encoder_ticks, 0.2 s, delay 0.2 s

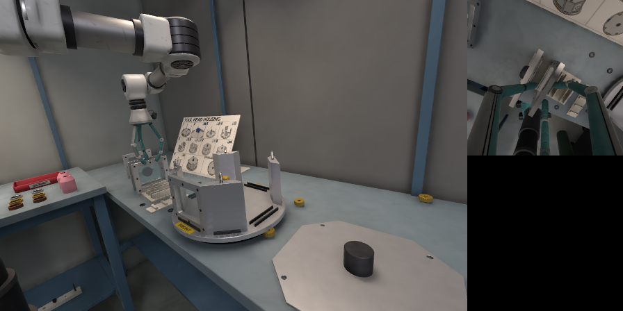R joints 85 48 -96 100 -95 82 -2, 493 -174 133, 0 0 -100, -58 -81 0, 41, tips 0 -27 199, 23 13 200, -23 13 199. Torso joints 421. Base. Camera -237 -728 328, 94 25 -25, 23 -97 -10
3021,2596,961,3183,965,2977,2023,41,0,-27,199,23,13,200,-23,13,199,421,0,0,2048

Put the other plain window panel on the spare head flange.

3013,2589,959,3177,958,2969,2024,41,0,-26,200,23,13,199,-23,13,199,421,0,0,2048
